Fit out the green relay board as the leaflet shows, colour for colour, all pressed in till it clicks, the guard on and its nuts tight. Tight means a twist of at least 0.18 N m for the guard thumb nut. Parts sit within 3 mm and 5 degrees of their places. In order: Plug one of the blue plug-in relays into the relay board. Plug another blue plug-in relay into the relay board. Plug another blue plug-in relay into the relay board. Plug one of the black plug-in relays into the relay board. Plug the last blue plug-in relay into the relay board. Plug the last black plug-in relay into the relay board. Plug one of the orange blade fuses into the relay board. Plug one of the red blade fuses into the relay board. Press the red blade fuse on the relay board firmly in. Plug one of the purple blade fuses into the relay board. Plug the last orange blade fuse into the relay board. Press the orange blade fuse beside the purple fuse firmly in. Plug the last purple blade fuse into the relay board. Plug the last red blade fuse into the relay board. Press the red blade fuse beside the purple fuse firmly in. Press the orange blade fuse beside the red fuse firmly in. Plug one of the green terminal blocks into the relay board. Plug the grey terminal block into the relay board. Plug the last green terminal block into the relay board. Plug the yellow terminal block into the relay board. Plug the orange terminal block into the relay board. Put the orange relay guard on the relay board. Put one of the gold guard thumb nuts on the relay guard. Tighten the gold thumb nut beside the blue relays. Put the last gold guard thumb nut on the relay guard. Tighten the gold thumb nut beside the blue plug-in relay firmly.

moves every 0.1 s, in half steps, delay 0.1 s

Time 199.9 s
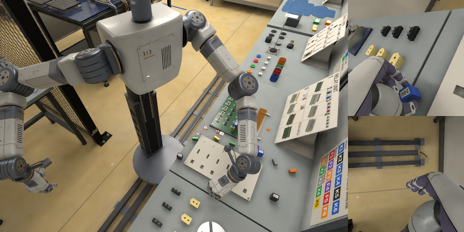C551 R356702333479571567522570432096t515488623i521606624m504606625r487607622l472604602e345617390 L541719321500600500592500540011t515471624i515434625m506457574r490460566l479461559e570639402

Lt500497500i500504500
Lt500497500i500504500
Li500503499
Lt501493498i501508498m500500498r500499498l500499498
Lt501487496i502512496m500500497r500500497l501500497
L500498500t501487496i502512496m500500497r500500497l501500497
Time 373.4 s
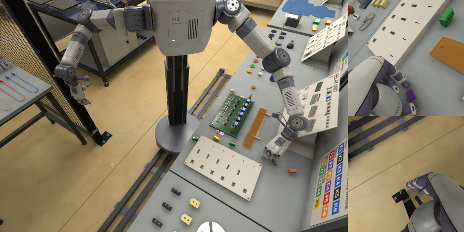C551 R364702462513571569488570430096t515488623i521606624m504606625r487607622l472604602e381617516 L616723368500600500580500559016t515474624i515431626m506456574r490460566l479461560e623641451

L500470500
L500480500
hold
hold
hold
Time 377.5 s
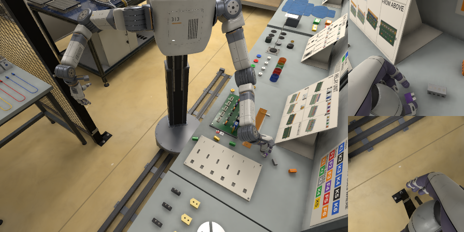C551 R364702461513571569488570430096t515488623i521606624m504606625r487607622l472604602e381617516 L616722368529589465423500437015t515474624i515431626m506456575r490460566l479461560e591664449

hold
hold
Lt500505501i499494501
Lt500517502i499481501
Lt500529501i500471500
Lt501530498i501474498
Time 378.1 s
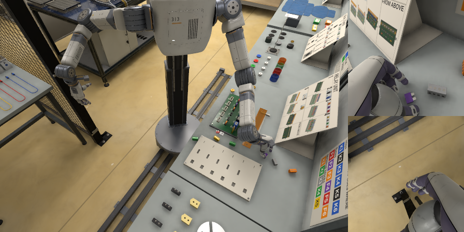C551 R364702462513571569488570430096t515488623i521606624m504606625r487607622l472604602e381617516 L616722368529589465423500436033t515485626i514418627m506456575r490460566l479461560e591664449

Lt500521496i501483496
hold
hold
hold
hold
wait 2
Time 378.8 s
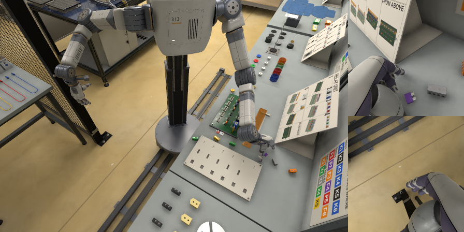C551 R364702462513571569488570430096t515488623i521606624m504606625r487607622l472604602e381617516 L616722368529589465423500437069t515512623i515399625m506456575r490460566l479461560e591664449

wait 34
L498502501t500492502i500503500
L497504499t501484500i500511500
L497508499t500483497
L499512498t500488493i500506498
L500518500t501488486i500508487
L500522500t501489486i501511482
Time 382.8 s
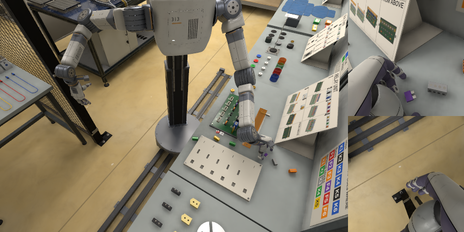C551 R364702462513571569488570430096t515488623i521606624m504606625r487607622l472604602e381617516 L616724368529589465423500436044t515492619i515411625m506456575r490460566l479461560e590664448

L500522500501500502500t501488490i501510485
L500516500t500490496i501510494
L500510500t500494499i501510499
L500508500t500498500i500505500
L500504500i500503500
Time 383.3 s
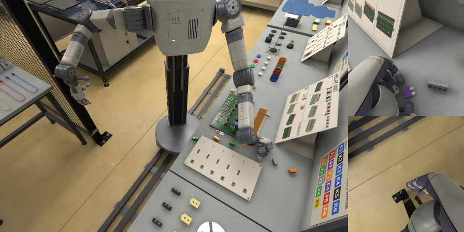C551 R364702461513571569488570430096t515488623i521606624m504606625r487607622l472604602e381617516 L616728368529589465423500436019t517477607i517430608m506456575r490460566l479461560e589664447

Li500502500
Lt500498500
Lt500499499i501503499m500500499r500500499l500500499
Lt500497499i501504498m500500497r500500497l501500497
Lt500496499i501505498
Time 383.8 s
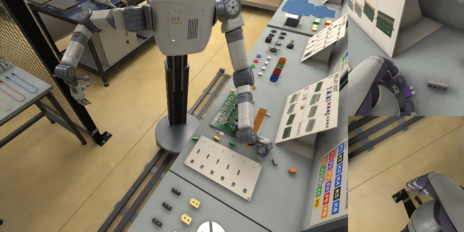C551 R364702462513571569488570430096t515488623i521606624m504606625r487607622l472604602e381617516 L616728368528589465423500436016t517475606i518433607m506456574r490460566l478461559e588664447

Li500504499m500500497r500500497l501499497
Lt500497500i500503500m500500497r500500497l501500497
Lt500497500i500503500m500500497r500500497l500500498
Lt500497500i500503500m500500497r500500497l500500498
Lt500497500i500503500m500500497r500500497l500500498
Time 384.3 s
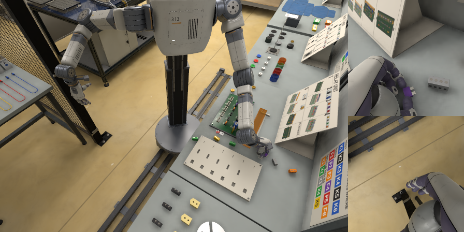C551 R364702462513571569488570430096t515488623i521606624m504606625r487607622l472604602e381617516 L616729368529589465423500436008t518470605i518439606m506456569r491460561l479461555e588664447

Lm500500497r500499498l500499498
Lm500500497
Lt500498499i500504499m500499498r499498499
L500500500t500498499i501504499l500499499
Lt500497499
L502498499t500498499m500500499r500499499
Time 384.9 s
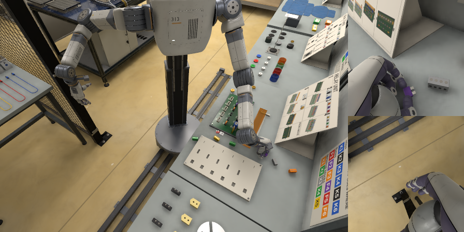C551 R364702462513571569488570430096t515488623i521606624m504606625r487607622l472604602e381617516 L616728368529589465423500436007t518469606i518439607m506455564r490458558l479459552e588664447

L502496499t499500499i500502499m500500501r500499500
L502494499m500500502r500500501l500500501
L500492500m500501503r500501502l500501502
L500490500r500501502
L500488500
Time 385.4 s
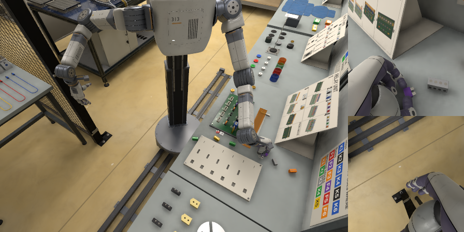C551 R364702461513571569488570430096t515488623i521606624m504606625r487607622l472604602e381617516 L616727368529589465423500436007t517469606i518439607m506456566r490458558l478459553e589664447

L500484500
L500484500
L500484500
L500486500
L499488498
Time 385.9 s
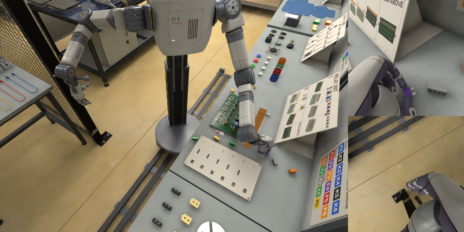C551 R364702462513571569488570430096t515488623i521606624m504606625r487607622l472604602e381617516 L616724368529589465423500436007t517469606i518439607m506456567r490459559l478460554e590664448

L500494500
L500496500
hold
hold
hold
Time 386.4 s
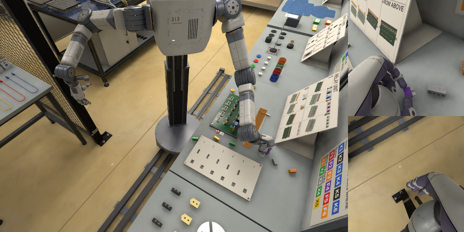C551 R364702462513571569488570430096t515488623i521606624m504606625r487607622l472604602e381617516 L616722368529589465423500436007t517469606i518439607m506456567r490459559l478460554e591664449

L499494503500502500500t501498499i501503498l501500501
L498482505504508503500l501500500
L495456516508520507500t500497499i500504498m500499499r500499499l500499499e543502531
L491434528515534510500i500505499m500499498r500499498e562498546
L486422540523550512500l500499499
L480426546530560513500t500496498i501506498m500500498r500499498l500500499
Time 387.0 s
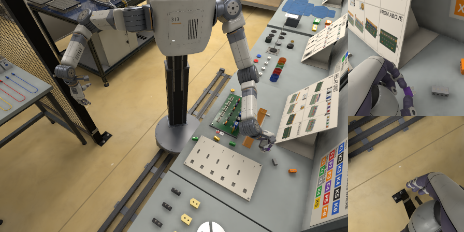C551 R364702461513571569488570430096t515488623i521606624m504606625r487607622l472604602e381617516 L614715371521592467416500446006t518469607i518439607m506456566r490458559l478459553e598664454

L478448547534564511500t500495497i501507496l500500498
L476472548536566507500t500494497m500500498
L475490546537566505500t500493496i502508495r500500499e553476534
L473496547537564500500t500492496i502509495e549474530
L473498547535564497500t500493497i502508496l501499500e543474524
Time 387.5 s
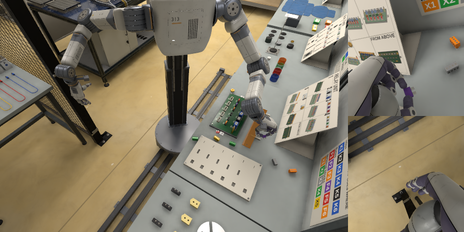C551 R364702462513571569488570430096t515488623i521606624m504606625r487607622l472604602e381617516 L608704383501599488400501497006t518469607i518439608m506455563r490457557l478459551e613660465

L473500547535564492500t500494497
L472502548533564489500t499497498i500505498
L472502548532564487500i500504498
L470502549530564483500t500497498m500500501
L470500549528564480500r500500501l500501501
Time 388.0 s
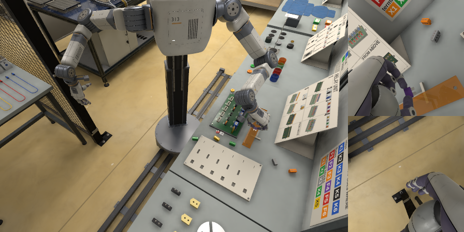C551 R364702461513571569488570430096t515488623i521606624m504606625r487607622l472604602e381617516 L602704396510598515413501550006t518469607i518439608m506455563r490457556l479458551e622655471

L466502551525564475500
L467502553521564472500e522478511
L466504553520566470500
L468502554517564470500
L468504557512564468500
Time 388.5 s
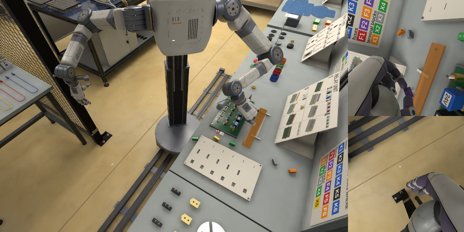C551 R364702462513571569488570430096t515488623i521606624m504606625r487607622l472604602e381617516 L595703409542589520453502588006t518469607i518439608m506455564r490457557l478459552e627650474

L470504558507564467500
L471506559504564466500
L470508560501564465500
L471514559497564465500i501505497e516486528
L471522559493564467500t500496498i501506497
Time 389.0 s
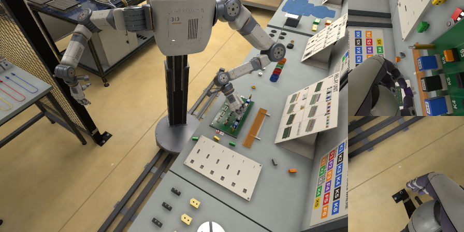C551 R364702462513571569488570430096t515488623i521606624m504606625r487607622l472604602e381617516 L589704422570571494507502600006t518469607i518439608m506455564r490457557l478459552e631647480

L477538554491558471500t500495497r499500499l500499499
L481550547491550475500t500494496i501507496m500500499
L489554534493536483500t500493496i501508496
L493548520495522491500t499496497i501506497
L497532506t499497498i501505498
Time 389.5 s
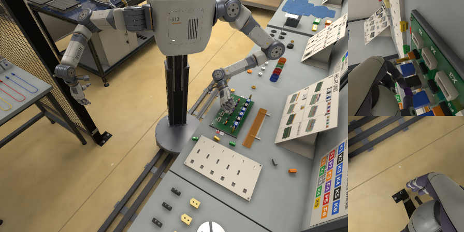C551 R364702462513571569488570430096t515488623i521606624m504606625r487607622l472604602e381617516 L584712433573552456551501586006t518469607i518439608m506455563r489457556l478458551e632646487

L498518501m500500501l501500501
hold
Lr500500501l501501501
L501500502500500500500
hold
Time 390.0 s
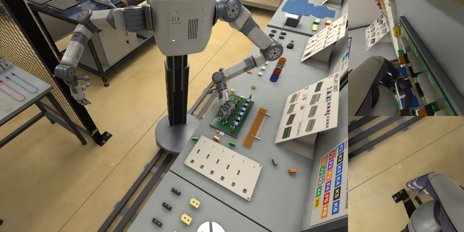C551 R364702462513571569488570430096t515488623i521606624m504606625r487607622l472604602e381617516 L583717434572550453554501584006t517469607i518439608m506455564r489457557l478458552e631648488

hold
L502502499
L502504499
L502506499
L500506500
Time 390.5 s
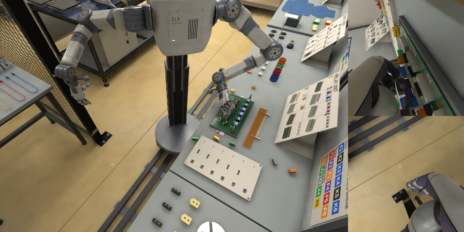C551 R364702462513571569488570430096t515488623i521606624m504606625r487607622l472604602e381617516 L583717434572550453554501584006t517469607i518439608m506455564r490457557l478459552e631648488

L498506501
hold
L500504500
Lt501497498i501506497
Lt501496497i501507496r500500499l500499499
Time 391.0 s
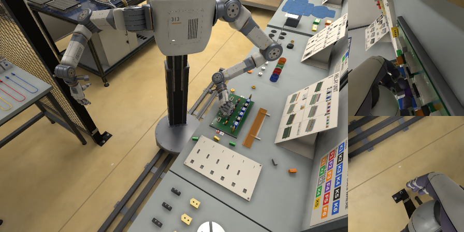C551 R364702462513571569488570430096t515488623i521606624m504606625r487607622l472604602e381617516 L583718434572550453554501584006t517469607i518439608m506455564r490457557l478459552e631648488

Lt501495497m500500499
Lt501494497i502508496
Lt501489494i502513493m501500500
L500502500t502482490i504518488m500500501
L500506500499500498500t502484491i504516490m500499500
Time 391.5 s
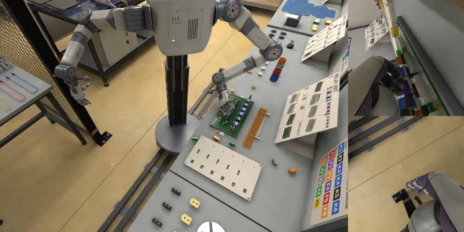C551 R364702462513571569488570430096t515488623i521606624m504606625r487607622l472604602e381617516 L583718434572550453554501584006t517469607i518439608m507455563r490457557l478458551e631648488

L500510500498498497500t502486493i503514492r500499499
L500514500496498497500t502484491i503516491m500500499
L500518500498498497500t503482490i504517489
L500516500498500497500t504482489i503518488e491512491
L501512502
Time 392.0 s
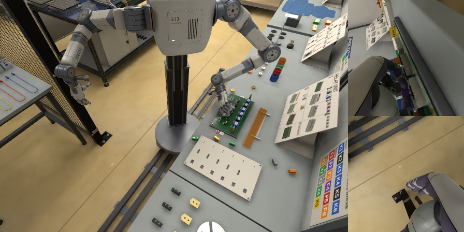C551 R364702462513571569488570430096t515488623i521606624m504606625r487607622l472604602e381617516 L583720434574548453553502585006t514468607i519439608m506455563r490457556l478458551e629650487

L503510501499500498500
hold
L502504499
L502500499
L502498499
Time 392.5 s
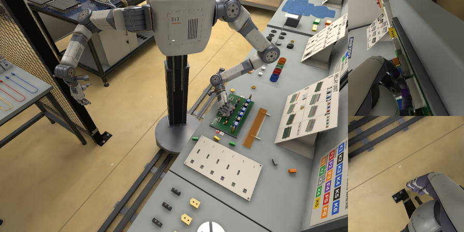C551 R364702462513571569488570430096t515488623i521606624m504606625r487607622l472604602e381617516 L583721434575546452553502585006t515469607i518439608m506455563r490457556l478458551e629652486

hold
hold
Lt504483490i504516490
Lt504481489i504518489
Lt502490495i502510495
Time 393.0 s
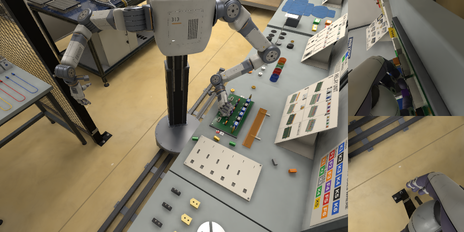C551 R364702462513571569488570430096t515488623i521606624m504606625r487607622l472604602e381617516 L583720434575547452553501585006t516469607i518439608m506455563r490457556l478458551e629651487

Lt499500500i500501500
Lt500502500i500498500
Lt499505500i499495500
Lt500505500
hold
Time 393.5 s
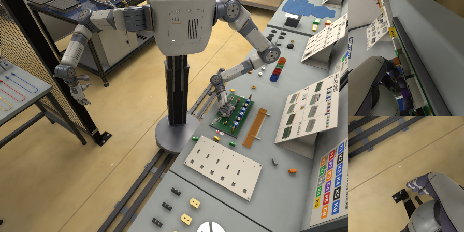C551 R364702462513571569488570430096t515488623i521606624m504606625r487607622l472604602e381617516 L583720434575547452553501585011t516472607i518436608m506455563r490457556l478458551e629651486

Lt500502500
L501500502
L501498502
L502494499500498500500
L505488497
L508478493502496499500
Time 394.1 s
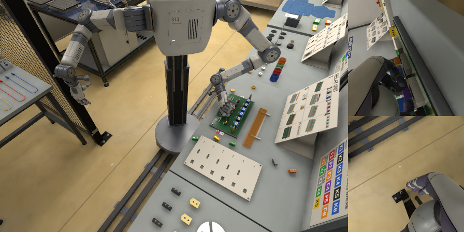C551 R364702462513571569488570430096t515488623i521606624m504606625r487607622l472604602e381617516 L583720434575547453553502585015t516475607i517435608m506455563r490457556l478458551e629651487

L509476495502496499500
L505482497502496499500t500499500i500499500m500500502r500501501l500501501
L503490498m500501506r500500503l500500503
L502496499t501499499m500502507r500501504l500501504
Lt501499499m500501507r500504505l501503504
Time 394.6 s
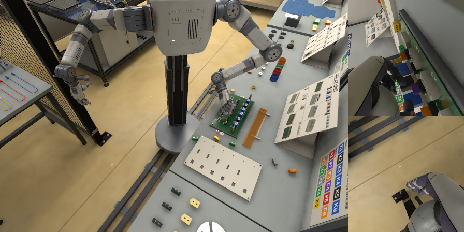C551 R364702462513571569488570430096t515488623i521606624m504606625r487607622l472604602e381617516 L585715433576547455550500586014t516474607i517434608m506456567r490457558l478459553e630649487

Lm500500505r500502505l501502505
Lm500500504r500501505
Lt500495500i500505500r500500504l501500503
hold
Li501505500l500500501
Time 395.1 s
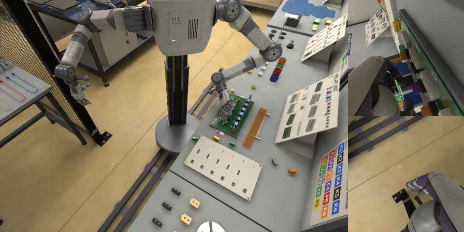C551 R364702462513571569488570430096t515488623i521606624m504606625r487607622l472604602e381617516 L585715433576546455550500586009t517471606i518436608m506457574r490460566l479461559e631649487

Li501505500
Lt500498500i500505500
Lt500498500i500505500
Lt500497500i500505500
Lt501497500i501505500
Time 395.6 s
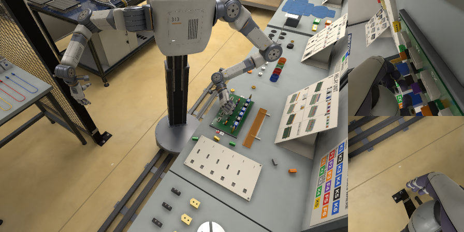C551 R364702462513571569488570430096t515488623i521606624m504606625r487607622l472604602e381617516 L585715433576546455550500586001t517466606i518443608m506457574r490460566l478461560e631649487

Lt501497500i501505499
Lt500497500
L501502502t500497500
L501506502t500496500
L501510502t500496500
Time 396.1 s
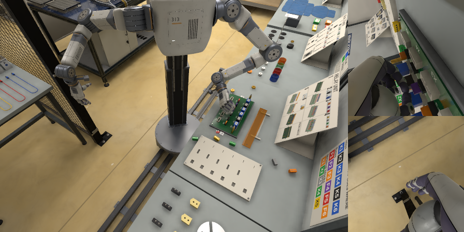C551 R364702462513571569488570430096t515488623i521606624m504606625r487607622l472604602e381617516 L585716433576546455550500586000t518462607i519449608m506457574r490460566l478461560e630649487

L499512503t500495500
L498512501t501495497i501505497m500499499r500500499l501500499
L500512500t502489492i503512492m500500497r500500497l501500497
L500514500t503482487i504518487m500500497
L501512502t503481486i504518486m500500497r500500497l501500497
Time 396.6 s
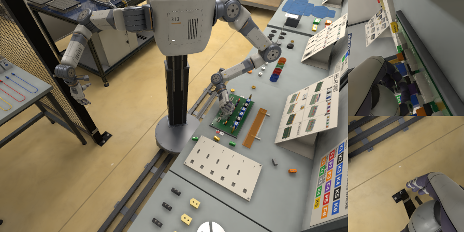C551 R364702462513571569488570430096t515488623i521606624m504606625r487607622l472604602e381617516 L585717433577546455550501586000t517459606i519449607m507457572r490460564l479461558e630650487

L501508502503502501500i504518487m500500497r500500497l501500497
L503502501m500500497r500500497
L503494501m500500497r500500497l500500498
L501490502m500500497r500499497l500500498
L501488502i504518486m500500497l500499498
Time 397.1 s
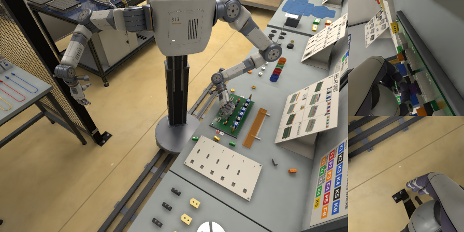C551 R364702461513571569488570430096t515488623i521606624m504606625r487607622l472604602e381617516 L585717433576547455551500586000t517459606i519450607m507456567r490460560l479461554e630649487

Lm500500497r500499498
Lm500499498r500499498l500499499
Lm500499498l500499499
Lr500499499l500499499
L500498500m500499499
L500492500t503486490i503512491m500500502r500500501l500500501
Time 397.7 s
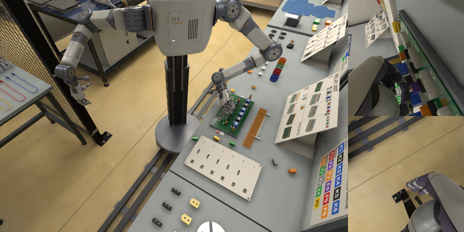C551 R364702461513571569488570430096t515488623i521606624m504606625r487607622l472604602e381617516 L585716433576547455551500586000t517459606i519450607m507455563r490459557l478459551e631649487

L499482498501500502500t501496496i500502497m500502507r500501504l501501505
L497466495504500507500t500504500i499494500m499501509r500501508l500501504e515478494
L491450489509502516500t500505501i499493501m499500507l500501506
L486452478518506529500t500504501m500500505l500501504
L479464471527512540500m500500502r500500502
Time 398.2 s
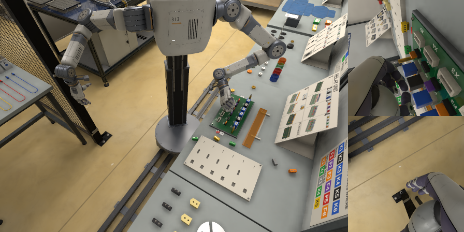C551 R364702462513571569488570430096t515488623i521606624m504606625r487607622l472604602e381617516 L583708432572554457552500586000t517463606i519444608m506456572r490460564l478460558e634645487

L475480464533516546500m500500502
L473488460534522549500
L470494459536528549500
L469496458538532543500
L469496458537536537500
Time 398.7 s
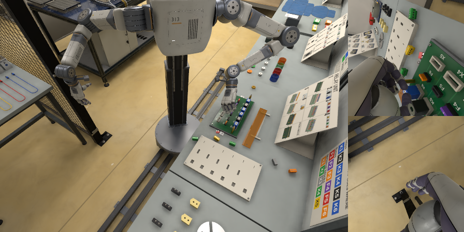C551 R364702462513571569488570430096t515488623i521606624m504606625r487607622l472604602e381617516 L576706423538587468566499575000t517464606i518442608m506457575r491460566l479461559e642628486

L469496458534540532500e508454452
L473498460528540526500e502456437
L475498464524538519500e497454424
L477500467521536513500
L480500472517532509500
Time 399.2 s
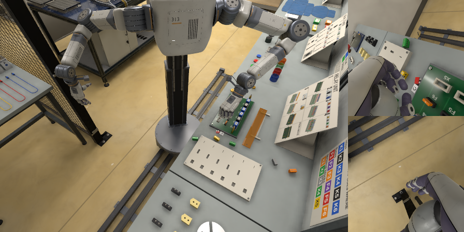C551 R364702461513571569488570430096t515488623i521606624m504606625r487607622l472604602e381617516 L568706415510598484587499549000t517464606i518442608m506457575r491460566l479461559e644617474

L485500477513528507500
L486500483512526505500
L489500481511526503500e471464431
L486500478510530501500e479496459
L478500473513542502500e481536474
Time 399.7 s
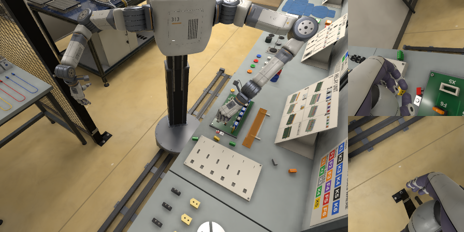C551 R364702461513571569488571430096t515488623i521606624m504606625r487607622l472604602e381617516 L564706409503600492596499527000t517464606i518442608m506457575r491460566l479461559e638605454

L471500473513552502500
L473500476511546503500
L480502481506534503500
L491508489503518501500
L498512497
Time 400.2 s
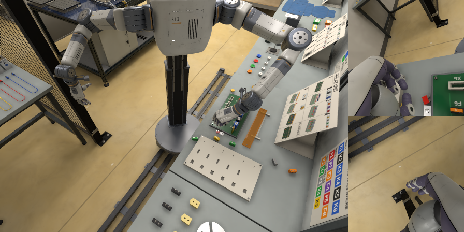C551 R364702461513571569488570430096t515488623i521606624m504606625r487607622l472604602e381617516 L558706404500600500600500493000t517464606i518442608m506457575r491460566l479461559e632613446

hold
L501504502
hold
hold
hold
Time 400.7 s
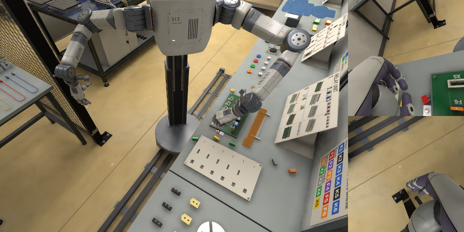C551 R364702462513571569488570430096t515488623i521606624m504606625r487607622l472604602e381617516 L558707404500600500600500492000t517464606i518442608m506457575r491460566l479461559e631615445

Lt500502503i499497504
Lt500510511i497486513
Lt500529518i496468517
Lt499540514i497463511
Lt500531506i500471502
Lt498519498i501485497
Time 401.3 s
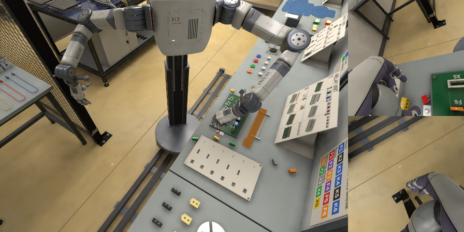C551 R364702462513571569488570430096t515488623i521606624m504606625r487607622l472604602e381617516 L558707404500600500600500492044t517492625i514410626m506457575r491460566l479461559e631614445

Lt498509497
Lt498505498
hold
Lt500501500
hold
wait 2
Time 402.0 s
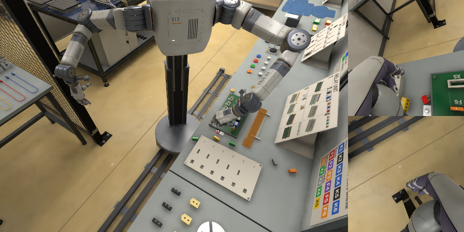C551 R364702462513571569488570430096t515488623i521606624m504606625r487607622l472604602e381617516 L558707404500600500600500492069t515512623i515399625m506457575r491460566l479461559e631614445

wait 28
L500502500500502500500t500494501i500502500
L498506501499502503500t500490501i500504500
L499514503t500491501
L501524502t500493501
L500534500t500493500
L499540498i500496498
